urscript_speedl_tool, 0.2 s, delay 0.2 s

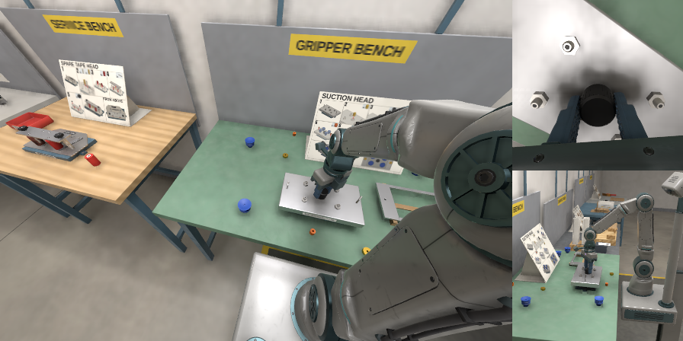R 233 504 339, 0 100 0, 92 0 40, 36. Base. Head 14 49. Camera 589, 0 75 66, 100 0 0

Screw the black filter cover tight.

speedl(in_tool([0.000, 0.000, -0.004, 0.00, 0.00, 0.43]), a=5)
rq_move(186)
set_base([0.000, 0.000, 0.00])
set_head([0.00, 0.00])
